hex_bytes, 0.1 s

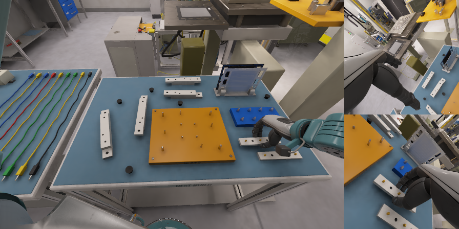R 294 415 241, 0 100 1, -3 -1 100, 22, tips 15 27 124, 24 64 125, 7 65 125. L 17 -79 414, 0 100 0, -31 0 -95, 96, tips 15 12 123, 21 -106 124, 4 -106 125. Base. Head 18 50. Camera 445, 0 77 64, 100 0 0

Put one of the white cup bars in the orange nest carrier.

7FE7FC7F9800800800EC5800800800800800800800800800800800800800800800000800800800800800800800800800800800800800800
